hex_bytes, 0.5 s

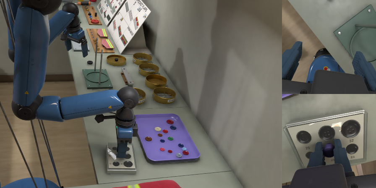R 31 826 1017, 0 100 0, 12 0 -99, 20. L -229 748 1669, 13 97 22, 85 0 -53, 94. Base. Camera 870, 6 50 87, 99 -12 0

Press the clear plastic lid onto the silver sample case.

8027FE809800800800846800800800800800800000800800800
